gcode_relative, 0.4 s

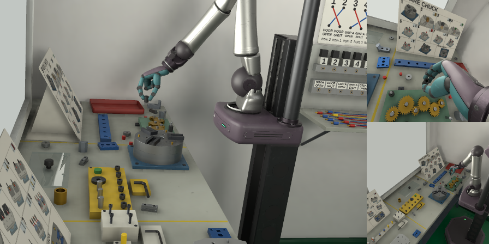R 394 -168 148, 13 26 -96, 90 -44 0, 11, tips 15 35 124, 23 61 125, 6 60 125, -10 42 56, -22 42 50. Base. Camera 741 1627 631, -26 -92 -30, -97 23 11

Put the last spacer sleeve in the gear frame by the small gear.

G91 G1 X-50.0 Y-53.1 Z-4.1 A-0.2 B0.0 C6.0 S0.0
